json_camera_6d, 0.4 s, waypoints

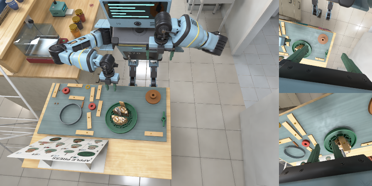R -184 -28 1016, -2 69 73, 99 13 -9, 38. L 106 -190 827, 4 46 89, 100 5 -7, 110. Base. Camera 1051, -4 -45 -89
{"right": {"position": [-0.184, -0.028, 1.016], "rotation": [0.156, -0.716, 0.680, 0.987, 0.131, -0.089], "gripper": 0.038}, "left": {"position": [0.106, -0.190, 0.827], "rotation": [0.077, -0.889, 0.452, 0.996, 0.051, -0.069], "gripper": 0.110}, "base": [0.000, 0.000, 0.000]}

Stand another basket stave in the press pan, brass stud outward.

{"right": {"position": [-0.279, 0.049, 1.035], "rotation": [0.090, -0.951, 0.294, 0.995, 0.073, -0.069], "gripper": 0.046}, "left": {"position": [0.106, -0.189, 0.827], "rotation": [0.076, -0.889, 0.451, 0.996, 0.050, -0.070], "gripper": 0.110}, "base": [0.000, 0.000, 0.000]}
